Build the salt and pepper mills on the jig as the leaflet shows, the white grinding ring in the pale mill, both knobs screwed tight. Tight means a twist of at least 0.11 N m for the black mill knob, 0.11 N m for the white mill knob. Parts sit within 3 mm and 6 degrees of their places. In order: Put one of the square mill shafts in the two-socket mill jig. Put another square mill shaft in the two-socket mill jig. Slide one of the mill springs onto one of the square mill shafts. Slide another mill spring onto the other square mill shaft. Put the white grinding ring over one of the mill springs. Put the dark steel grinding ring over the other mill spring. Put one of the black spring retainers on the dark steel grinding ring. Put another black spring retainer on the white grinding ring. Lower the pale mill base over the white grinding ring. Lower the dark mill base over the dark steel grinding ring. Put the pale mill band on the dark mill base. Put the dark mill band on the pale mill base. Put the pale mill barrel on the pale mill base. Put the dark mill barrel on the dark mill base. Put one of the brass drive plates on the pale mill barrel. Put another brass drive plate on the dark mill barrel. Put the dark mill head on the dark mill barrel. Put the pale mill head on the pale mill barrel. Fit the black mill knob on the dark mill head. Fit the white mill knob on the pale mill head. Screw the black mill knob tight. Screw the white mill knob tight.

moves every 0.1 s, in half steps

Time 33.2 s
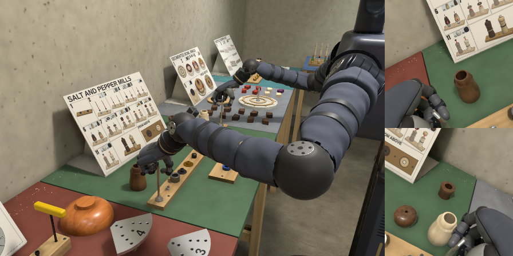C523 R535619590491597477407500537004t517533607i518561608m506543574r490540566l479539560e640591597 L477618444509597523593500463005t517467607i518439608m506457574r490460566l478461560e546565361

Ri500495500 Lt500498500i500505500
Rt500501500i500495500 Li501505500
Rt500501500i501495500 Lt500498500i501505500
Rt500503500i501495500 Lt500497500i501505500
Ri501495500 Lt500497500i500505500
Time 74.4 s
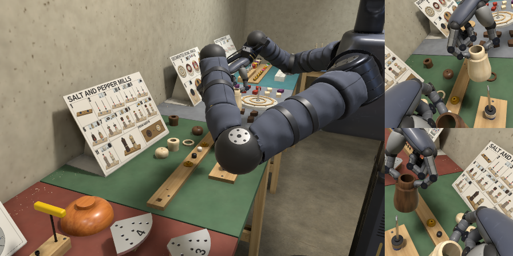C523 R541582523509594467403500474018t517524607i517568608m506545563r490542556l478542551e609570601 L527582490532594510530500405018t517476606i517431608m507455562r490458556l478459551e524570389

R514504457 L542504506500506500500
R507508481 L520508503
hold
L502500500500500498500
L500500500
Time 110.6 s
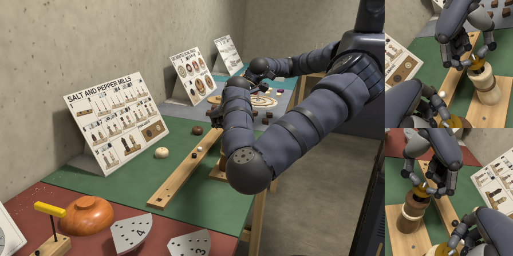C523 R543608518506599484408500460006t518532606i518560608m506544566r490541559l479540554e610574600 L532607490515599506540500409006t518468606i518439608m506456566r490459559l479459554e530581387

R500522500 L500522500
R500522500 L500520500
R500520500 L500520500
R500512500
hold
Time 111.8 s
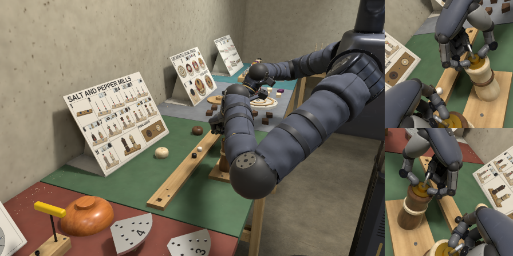C523 R543613518506599484408499460010t517529606i518563608m506544566r490541559l479540554e611577599 L532613490515599506541500409011t518472607i518436608m506456566r490459559l479459554e532583386

Ri499504500 Lt500502500i500496500m500501503r500500502l500501502
Rt499497500i499504500 Lm500501505r500501505l500501504
Rt500497500 Li499499500m500500506l500501504
Lm500500504r500501504l501501503
R500498502 L500498500m500500503l500500502
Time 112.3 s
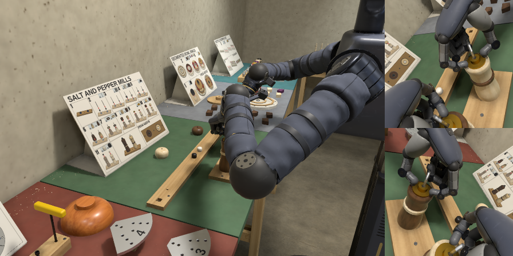C523 R543613518506599484408500460015t517525606i517567607m506544566r490541559l479540554e611577599 L532613490515599506541500409013t518473607i517433608m506457573r491460564l479461558e532583386

R497488510t500500501m500499508r500499507l500499506 L492486497
R491476521t500503499i501497499m500499505r500499505l500499504 L481476491l500500501e491476491
R485474534t500503499m500500501r500500501l500500501 L465476489500498500500
R478484545500498502500t500501500i500501500m500501502r500500502l500500502 L452484494r500500501
R468500560502494502500i499502501l500500502e516476514 L438500512500494502500
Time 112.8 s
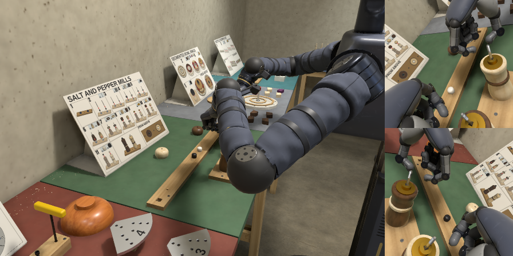C523 R539609527506599485409499459013t517527606i518566607m506544572r490540564l479539558e613573602 L524608489515599507542500409013t518473607i517433608m506457574r491460566l479461560e530579385

R460516573504490501500 L427516533499490504500
R453524582504488501500 L419526544497488504500
R450526586504486501500 L417528547497488504500
R450526586504486503500 L415526547499488504500
R452528586504488503500 L415526545499486504500
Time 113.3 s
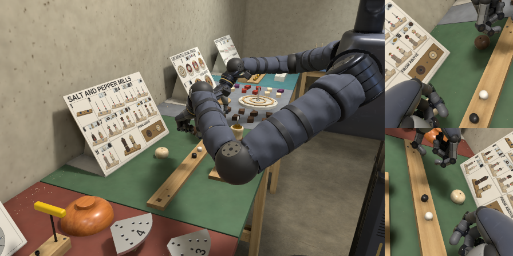C523 R526615549506599489414500449014t517527606i517567608m506544574r490540566l478539559e614570603 L501615500512599506551499414013t518473607i517433608m506457574r491460566l479461560e525583398

R452528584504488503500 L415526545499486506500
R452528584504486503500 L417528547497488506500
R452528584504486503500 L417528547497488506500
R455526579504488503500 L421526544499488504500
R463520562504492503500 L439520534499490504500
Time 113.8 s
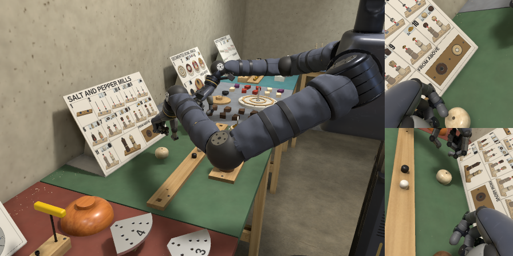C523 R513623571506599492421500439014t517527606i517567608m506544574r490540566l478540559e607572599 L479623512508600505561499420013t518473607i517433608m506457574r491460566l479461560e521584416

R476512541504494503500 L459512523
R489506521 L480504511
hold
L500500500
hold
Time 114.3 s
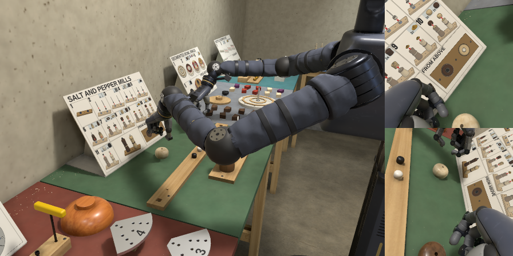C523 R510624575505600493422500438014t517527606i517567608m506544574r490540566l478540559e604573597 L475624514507600505562500421013t518473607i517433608m506457574r491460566l479461560e521584421

hold
Lt500503504i500496506m500500504
Lt500513514i500484515m499496521
Lt499526517i504471516m498475542
Lt498533511i506469508m499451543
Lt499525502i505482501m501444526
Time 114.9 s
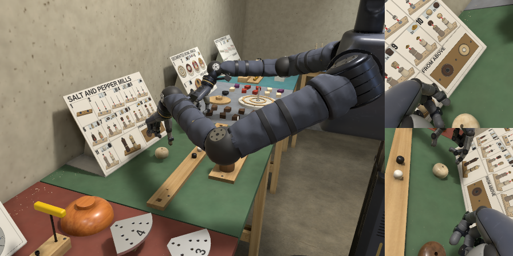C523 R510624575505600493422500438014t517527606i517567608m506544574r490540566l478540559e604573597 L475624514507600505562500421066t517499625i520403625m504433618r491460566l479461560e521584421

Lt499513498i503493499m502465507
Lt499505499i502497500m501482501
Lm501493500
hold
hold
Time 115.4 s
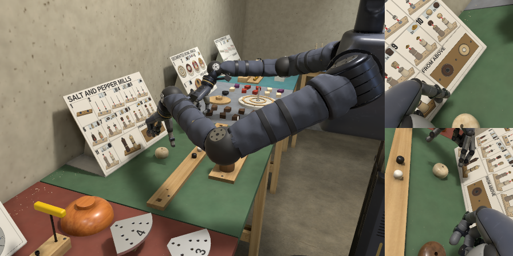C523 R510624575505600493422500438014t517527606i517567608m506544574r490540566l478539559e604573597 L475624514507600505562500421096t515513623i524396625m506394626r491460566l479461560e521584421

hold
Rt500498503i500503505m500500503 Li500498499
Rt501492512i498514514m499501518
Rt500475517i502528516m498520540
Rt499470513i505529510m500553545
Rt500476506i506519503m501552530
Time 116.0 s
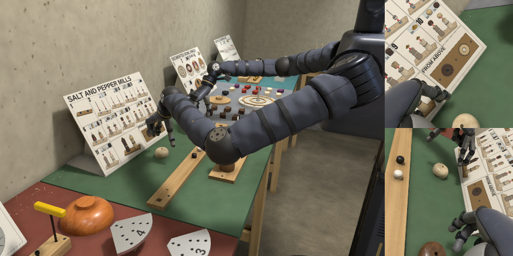C523 R510624575505600493422500438075t517499624i520599625m505578623r490540566l478540559e604573597 L475624514507600505562500421096t515512623i524399626m507393625r491460566l479461560e521584421

Rt499485500i505507500m502534509
Rt498494499i503503500m501515500
Rt498496499i502503499m500510500
Rm500507500
R500502500t499504501i500496501m500495500 L500502500t500496501i500501500m500505500
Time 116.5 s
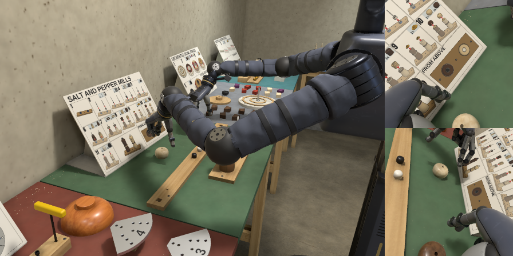C523 R510624575505600493422500438096t515489623i524603625m506605626r490540566l478540559e604573597 L475624514507600505562500421096t515512623i523399626m507393625r491460566l479461560e521584421

R495516495t499513501i500489500m500489499 L495516505t500488502i500509500m500512500
R487530490t500515501m500489500 L490532511500498500500t500484501m500512500
R483540488t500511500i500494499m500490500 L488542515t500487500i500506498m500512500
R485542490t500503499i500498499m500495500 L488544515t500497500i500500499m500505500
R493538495t500501500i500499500m500499500 L493540509t500498500i500503500m500505500
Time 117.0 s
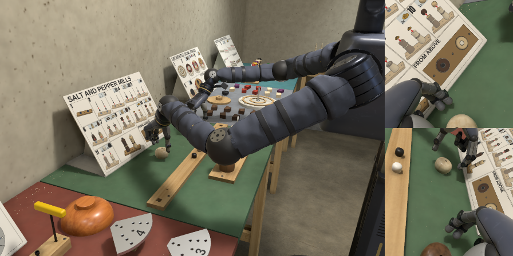C523 R507633573506600493422500438071t515504624i524591625m506590625r490540566l478540559e600576594 L472633518507600505562500422073t515497625i523408625m507409625r491460566l479461560e522586425

R498534498t500506500i500497500m500498500r500500499l501500499e495508493 L497534504e503506504
R500530498t500501500m500498500r499500500l501500500 L500530500
R500524498t500504500 L500526498
R500516500t500498500r500500501 L502518500
L500506500
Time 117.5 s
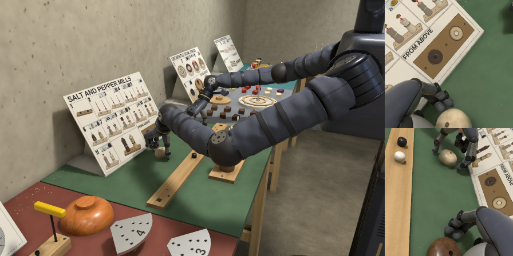C523 R507639573505600493422500438067t515507624i524589626m506588625r490540566l479539559e599579592 L472640518507600505562500422069t515495625i523411626m507412625r491460566l479461560e523588426

hold
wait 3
Rt500505500i500496500m500495500 Lt500496500i500503500m500505500
R500500498
Ri500496500m500495500 Lt500496500i500504500m500505500
Rt500504500i500495500m500495500 Lt500496500i500504500m500505500
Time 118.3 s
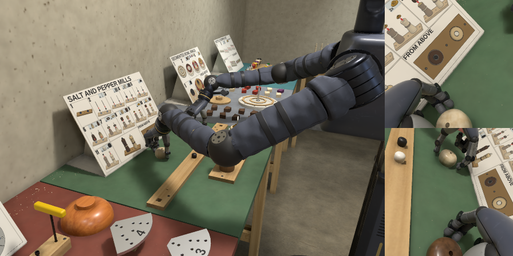C523 R507639573505600493422500438059t515510624i524585626m506584625r490540566l479539559e599579592 L472640518507600505562500422061t515491625i523414626m507417625r491460566l479461560e523588426

Rt500504500m500495500 Lt500496500i500504500m500505500
Rt500504500i500495500m500495500 Lt500496500i500504500m500505500
Rt500504500i500495500m500495500 Lt500496500i500504500m500505500
Rt500504500i500495500m500495500 Lt500496500i500505500m500505500
Rt500499500i500495500m501500500 Lt500496500i500505500m500505500
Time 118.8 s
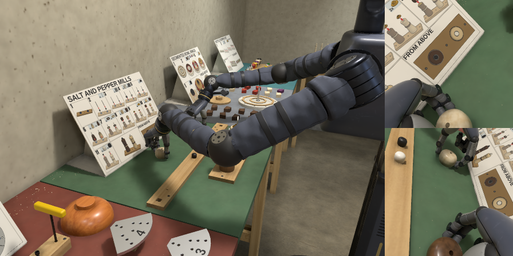C523 R507639573505600493422500438048t515514625i524577626m506577626r490540566l479539559e599579592 L472640518507600505562500422049t515486625i523421626m506424626r491460566l479461560e523588426

Rt500501500i500499500m500499500 Lt500501500i500505500m500500499
Rt500506499i500499499m500497499r500500499l500500499 Li500506500
Rt501511499i500497499m500495499r500500497l500500497 Lt500497499i500501499m500502499
Rm500496499 Lt500490499i500502499m500505500r499499498l500500498
Rt500509499i499496500m500495499r500500497l501500497 Lt500488499m500506500r500500497l501500497
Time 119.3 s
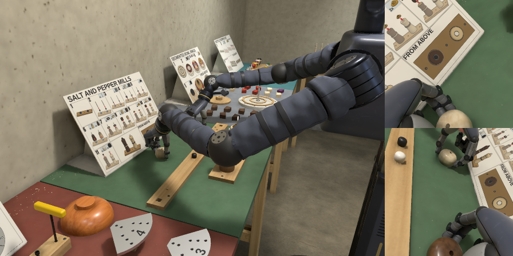C523 R507640573505600493422500438046t515515624i524576625m506576625r490540564l479540557e599579592 L472640518507600505562500422046t515486624i524424625m506425625r490460566l479461559e523588426

Ri499495500r500500497 Li500504499r500500497
Rr500500497l501501498 Li500505500m500505499r500500497l501499497
Rr500500497l500500498 Lt501491499r500500497
Lr500500497l500500498
Rr500501497l500500498 Li499504499r500500497l500500498
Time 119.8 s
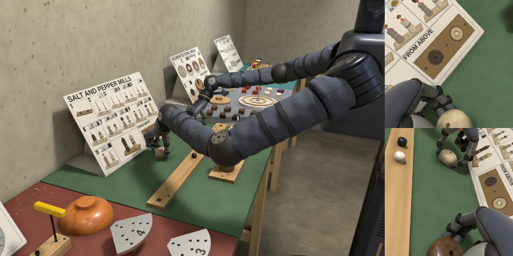C523 R507639573505600493422500438046t515515624i523576626m506576625r491540559l479540554e599579592 L472640518507600505562500422045t515485624i524425626m507426626r490460561l479460555e523588426

L502492500
L502478500r500499497l500499498
Ri500496499r499501499l500501499 L518462500500502500500
L547452498500506500500
L569444497500508500500r499499499l500499499
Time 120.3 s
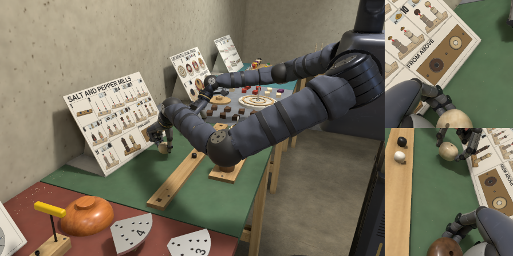C523 R507640573505600493422500438046t515515624i524576625m506576625r490541557l479541552e599579592 L477632518507600505561500421045t515485624i524424625m507426626r491459557l479459552e522587423

Rt501509499r500501499l500501499 L581438499500510500500
L587436500500510500500
L589436500500510500500r500499499
L587436500498510498500
L587436500498510498500e490482497
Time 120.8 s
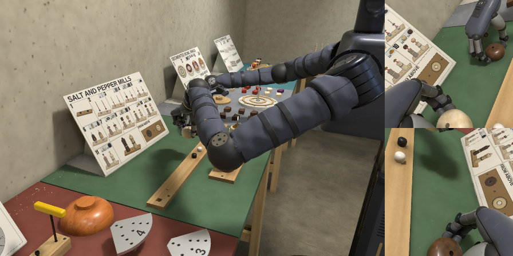C523 R507640573505600493422500438046t515515624i524576625m506576625r490542556l478542551e599579592 L497617518506600505554501416045t515485624i524424625m507426626r490458556l478458551e522585417

L589436500500510498500e490480503
L591436500500510498500
L591438502498510500500
L591442502498510500500
L593446500500510498500t501491499m500506498r500499500
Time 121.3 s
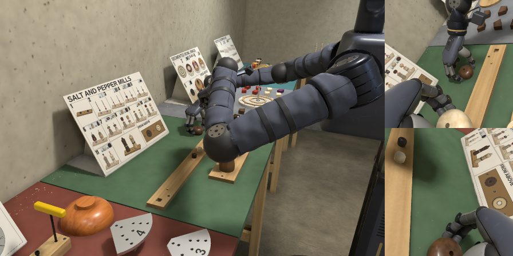C523 R507639573505600493422500438046t515515624i524576625m506576625r490542556l478542551e599579592 L521600518507600504547501412045t515485624i524424625m507426626r490458556l478458551e519581420

L595450501500510498500
L581466499498508500500
L559494500498506500500
L534508501500504498500
hold
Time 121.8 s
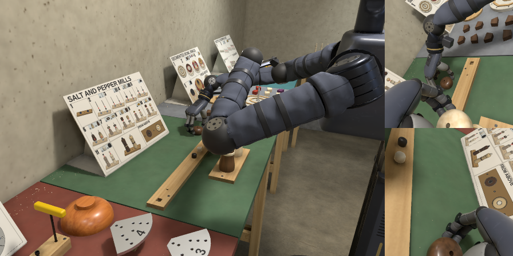C523 R507640573505600493422500438046t515515624i524576625m506576625r490542556l478542551e599579592 L542593518508600504540500408045t516485624i524425625m507426625r490457556l478458551e519581427

L502500500
hold
hold
L498512502
L498524502
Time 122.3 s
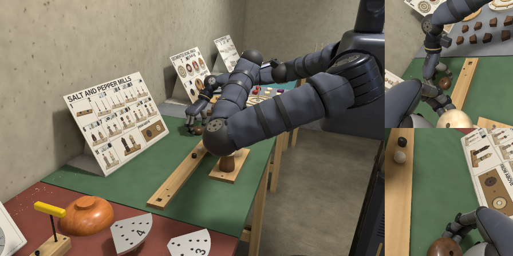C523 R507639573505600493422500438046t515515624i524576625m506576625r490542556l478542551e599579592 L542595519508600504540500408045t516485624i524425625m507426625r490457556l478458551e519581427

L498528500
L500528500
L500528500
L500528498
L500526498
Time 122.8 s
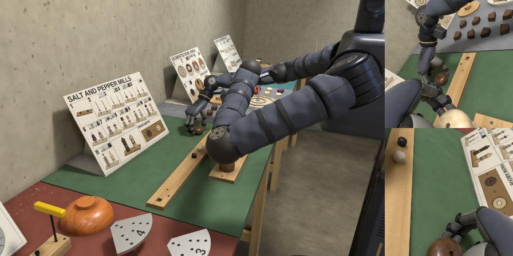C523 R507639573505600493422500438046t515515624i524576625m506576625r490542556l478542551e599579592 L542602518508600504540500408045t516485624i524425625m507426625r490457556l478458551e521585424

L502528500
L500526500
L500524500
L500514500
hold
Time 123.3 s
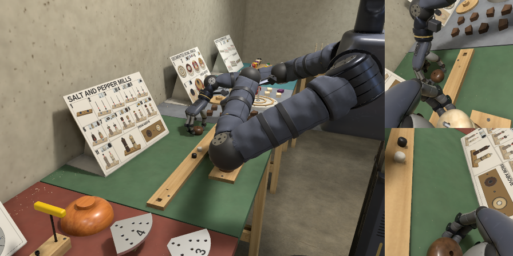C523 R507639573505600493422500438046t515515624i524576625m506576625r490542556l478542551e599579592 L542608518508600504540500408045t516486624i524425625m507426625r490457556l478458551e523588423

hold
R500484498 L500502500t500493499i500503500m500504499
R501470492500502500500 L500500500t500498500i500501500m500501500
R508458467500504500500 L500484500t500501500i500499500m500499500
R518452438500506500500 L498468498t500502500i500498500m500498500
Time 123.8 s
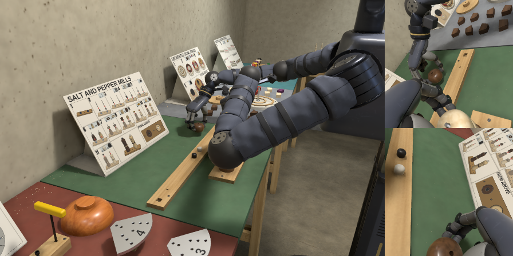C523 R508633568505600493421500439046t515515624i524576625m506576625r490542556l478542551e601577594 L542606519508600504540500408048t516487624i524424625m507425625r490457556l478458551e523588423

R525446421500508500500 L490460487t500503500i500496500m500497500
R526444413500508500500 L477460473t500504500i500495500m500496500
R526442409500508500500 L456464452t500508500i500490500m500488500r500501502l500501501e487466446
R526442409500508500500 L440470435t499506500r500502506l501502505
R526442409498508498500 L433474428r500501504l500501504
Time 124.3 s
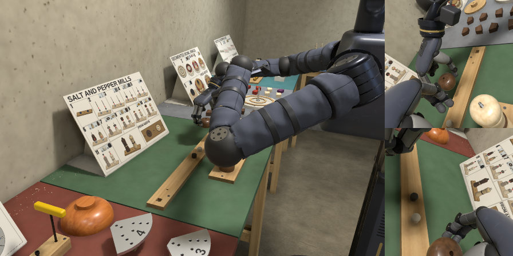C523 R516617544504600493416500446046t515515624i524576625m506576625r490542556l478542551e604572598 L532596507508600504540500408067t515495624i524413625m507413625r490459560l479460554e520581413

R526444409498508498500e480480497 L435476427i500498500l500501503
R526446409498508500500e474478495 L435476429r500500502l500500502
R526444409500508500500e467484488 L435476429
R526446409500508498500e458488480 L433478428t500499500m500499500r500500502l500500502
R527448407500508500500e451486473 L433480428r500500502
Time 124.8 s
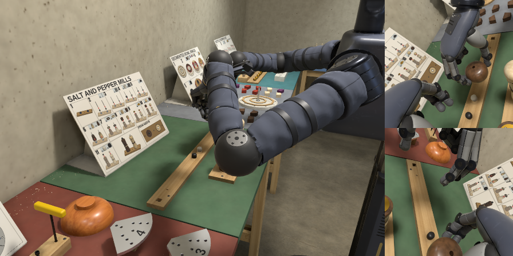C523 R523603519504600493412500452046t515515624i524576625m506576625r490542556l478542551e596568595 L514590487508600504540500408068t515495624i524412625m507412625r490459563l478460558e524573390

R527450407500508500500 L435482429r500500502l500500502
R529452407498508500500 L438486433l501500501
R529456405498508500500 L452496449r500501501l501500501
R526464409500508498500 L468504467r500501501
R520486430500506498500 L484504484r500501501
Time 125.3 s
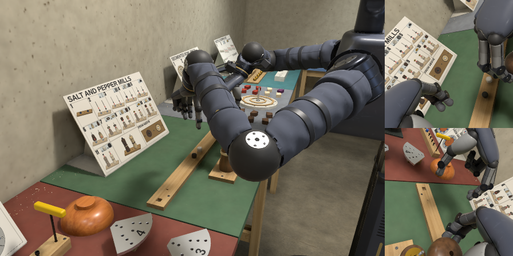C523 R531591494504600492409500459046t515515624i524576625m506576625r490542556l478542551e581564583 L501588473508600504540500408068t515495624i524412625m507412625r490460565l479460559e530568378

R514506453500504500500
R509508479
hold
hold
hold
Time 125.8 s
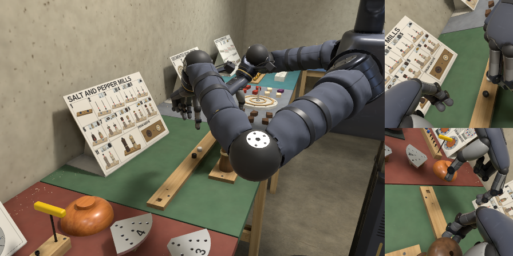C523 R532593490503600492408500460046t515515624i524576625m506576625r490542556l478542551e577565579 L501588473508600504540500408068t515495624i524412625m507412625r490460566l479460559e530567378

R500514500
R500526500
R500530500
R500526500
R500526500
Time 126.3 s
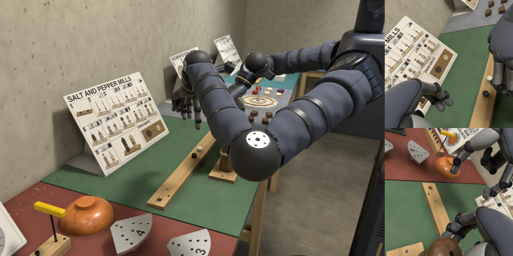C523 R532599490503600492408500460046t515515624i524576625m506576625r490542556l478542551e578568579 L501588473508600504540500408068t515495624i524412625m507412625r490460566l479460559e530567378

R500528500
R500528500
R500526500
R502526500
R502524500e506506503
